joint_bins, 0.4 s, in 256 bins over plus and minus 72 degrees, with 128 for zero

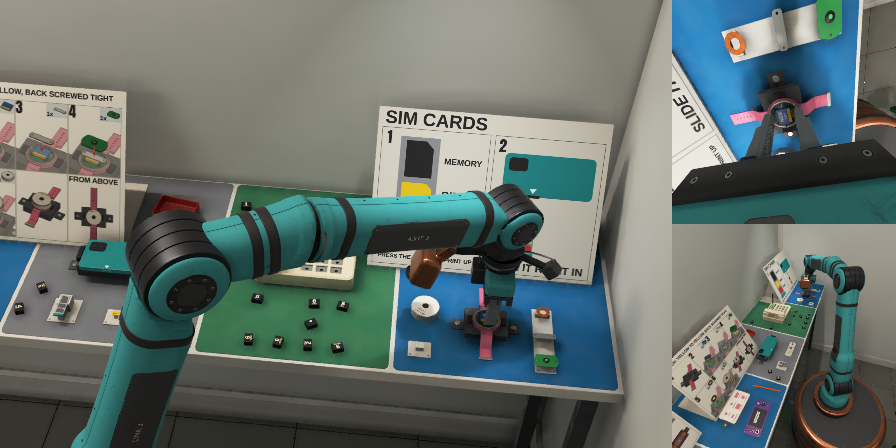R joints 35 14 92 0 74 -150, 654 -423 49, 0 0 -100, -91 -41 0, 29. Camera -457 -722 1312, 63 35 -69, 50 -86 2

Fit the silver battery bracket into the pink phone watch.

132 134 120 128 130 124 54
